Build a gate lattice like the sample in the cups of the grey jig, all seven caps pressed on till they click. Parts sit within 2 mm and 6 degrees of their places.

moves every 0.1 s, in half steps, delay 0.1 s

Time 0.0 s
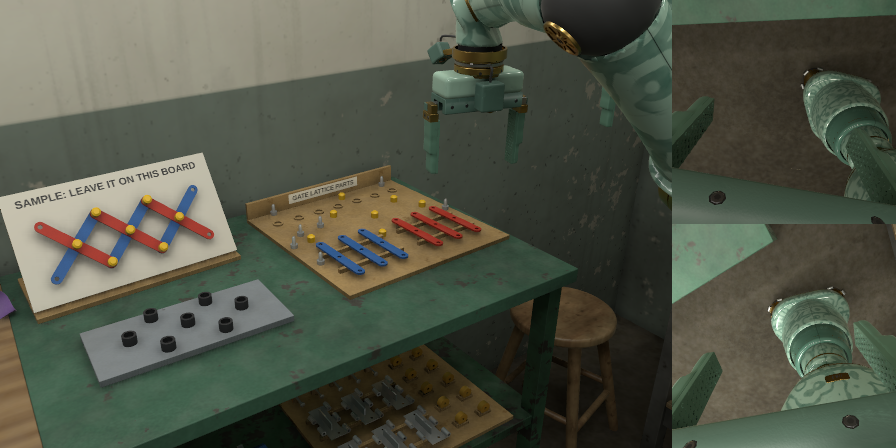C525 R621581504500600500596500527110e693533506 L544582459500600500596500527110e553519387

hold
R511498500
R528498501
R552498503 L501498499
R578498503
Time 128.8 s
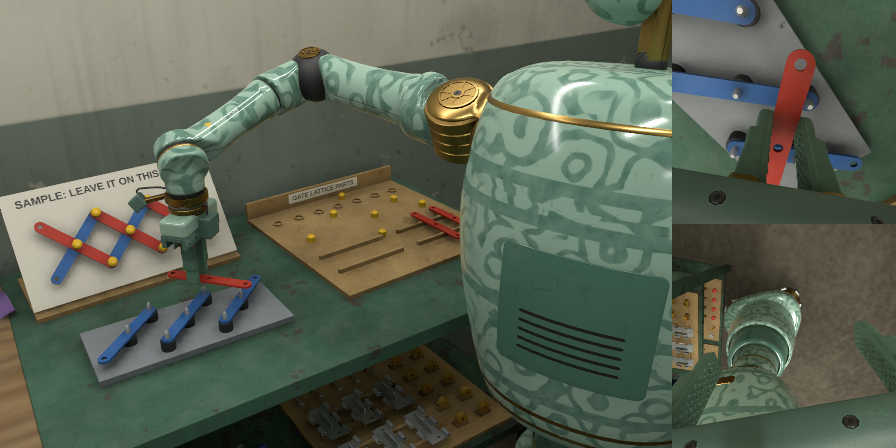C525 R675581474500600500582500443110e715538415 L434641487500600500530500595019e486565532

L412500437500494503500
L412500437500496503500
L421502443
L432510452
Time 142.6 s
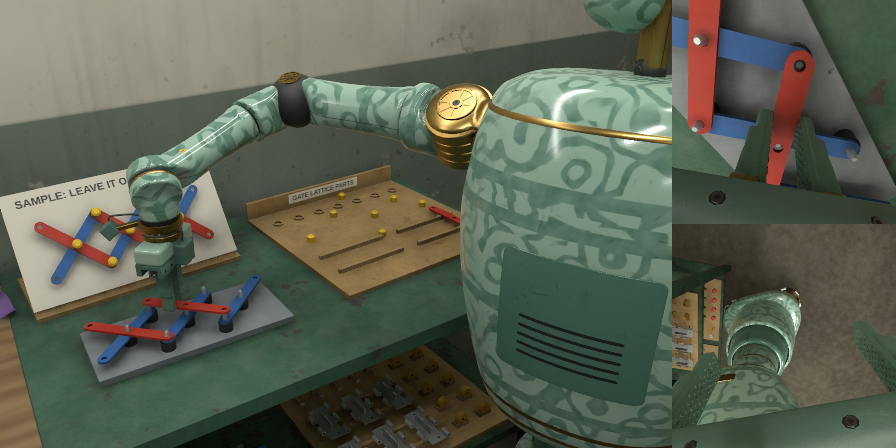C525 R675581474500600500582500443110e715539415 L427649479500600501524499597019e479573524

L499504499
L499504499
L501506499
L500508500
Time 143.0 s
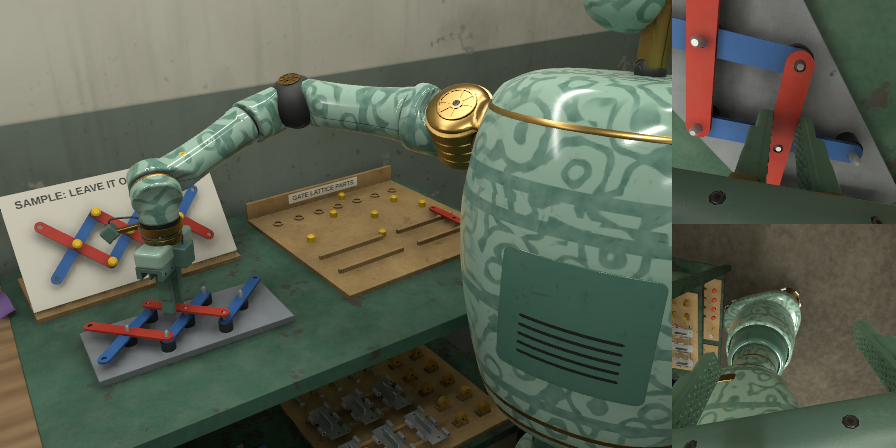C525 R675581474500600500582500443110e715539415 L426650479500600500524499597019e479573523

L500506500
L500506500
L500508500
hold
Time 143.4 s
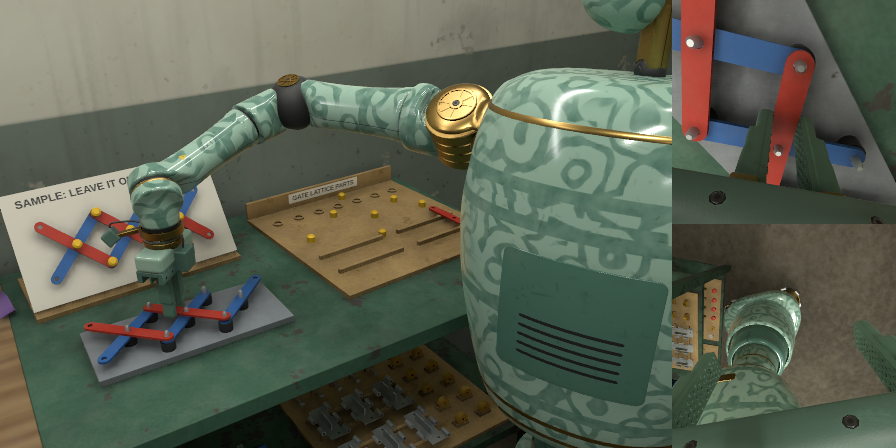C525 R675581474500600500582500443110e715539415 L427652479500600500524499597019e479574523

hold
hold
hold
L500500500500500500514
L500500500500500500513
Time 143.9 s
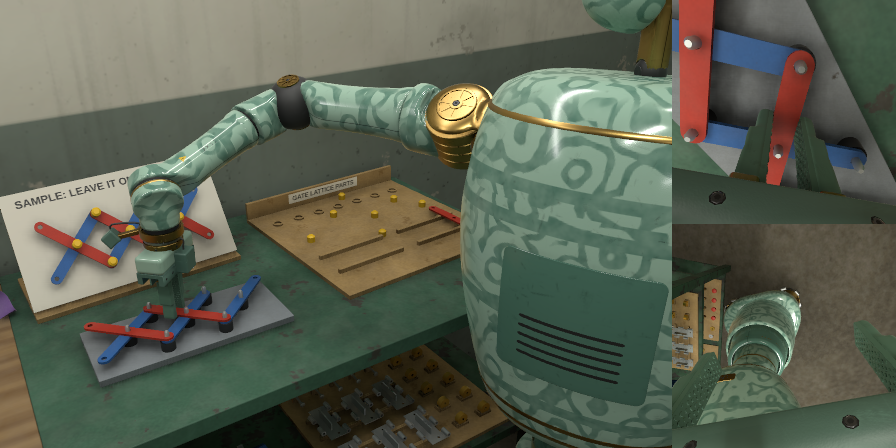C525 R675581474500600500582500443110e715539415 L427652479500600500524500597033e479574523

hold
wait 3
L500490500
L501476501
L508462506
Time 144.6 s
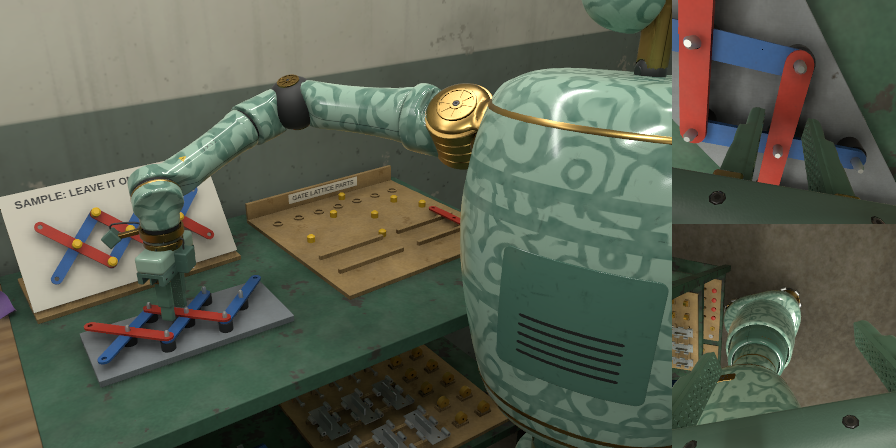C525 R675581474500600500582500443110e715539415 L427652479500600500524499597032e479574523

L521456513
L545462532
L567476550
L579490560500504500500
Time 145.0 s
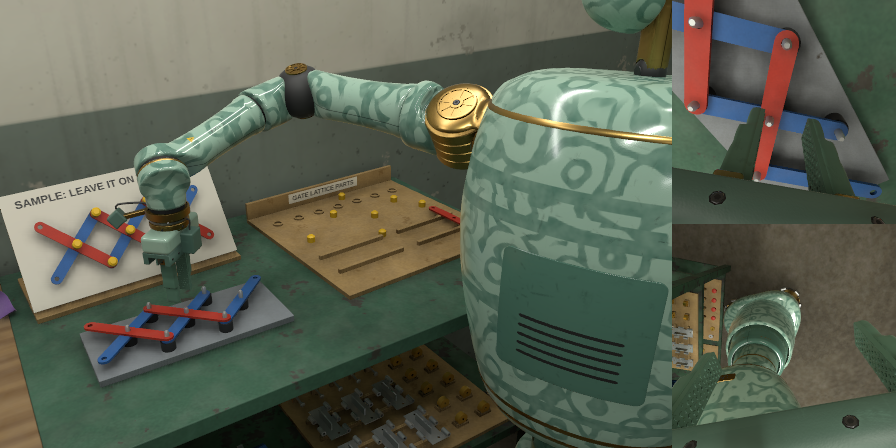C525 R675581474500600500582500443110e715539415 L431644482500600500524500597032e483569528

L583498561500506500500
L583500561500508497500
L585500560500510497500
L586500561499512499500
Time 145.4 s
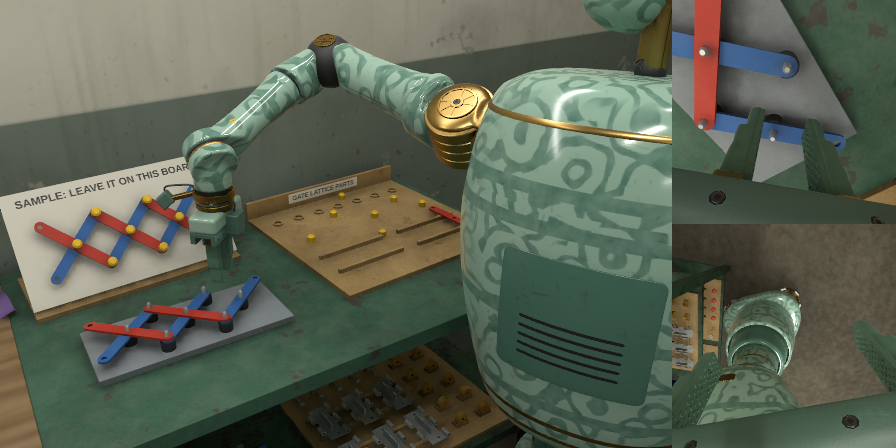C525 R675581474500600500582500443110e715539415 L448642495499600501528500596032e496559540

L586500561499514499500
L585500563501516499500
L583500561501518499500
L583500561500520497500
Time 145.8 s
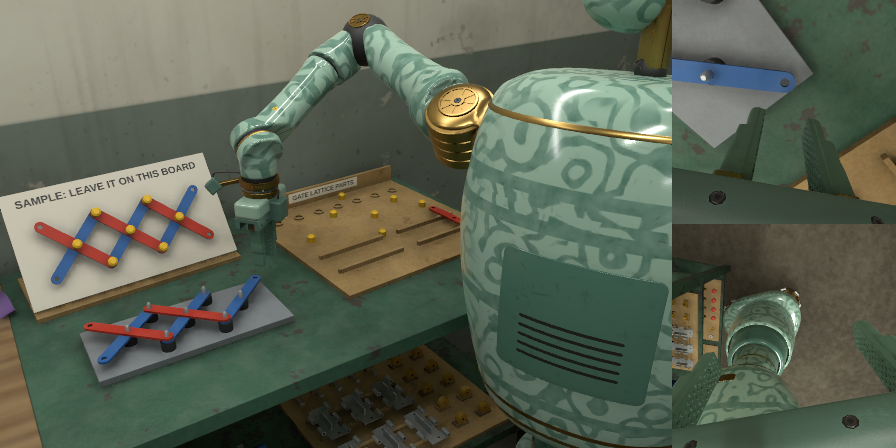C525 R675581474500600500582500443110e715539415 L465643508499600500537500593032e513552549

L582500560499522499500
L583500561500522500500
L583498561501522499500
L582498560501522499500
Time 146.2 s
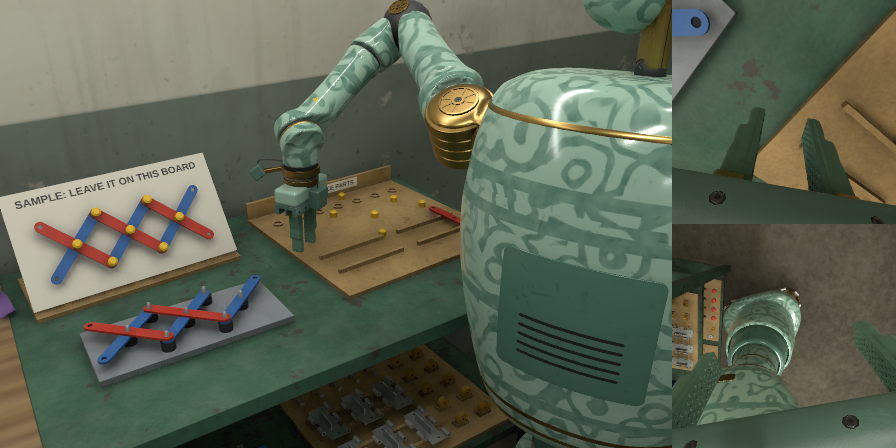C525 R675581474500600500582500443110e715539415 L483643521499600500551500586032e533547553

L582500560500522497500
L583500561500522497500e591478485
L581500561500520500500
L581500561500520500500
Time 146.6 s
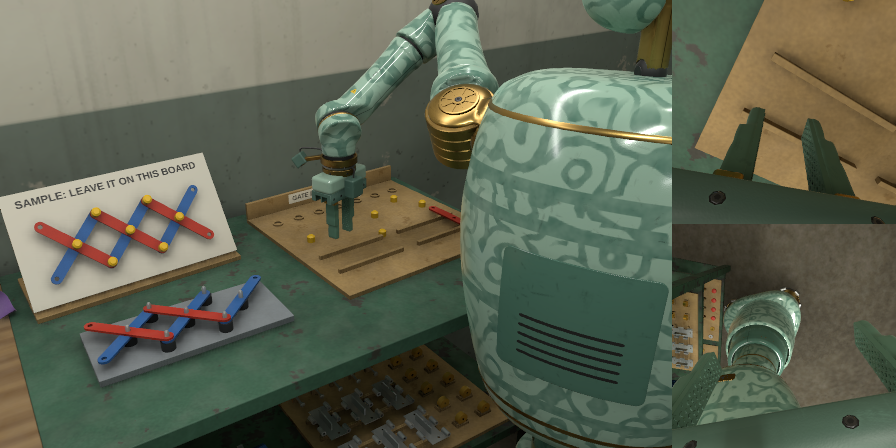C525 R675581474500600500582500443110e715539415 L500643534500600500564500577032e554543552

L581500561501520499500
L581498561501520499500
L581498561501518499500
L581498561501516499500
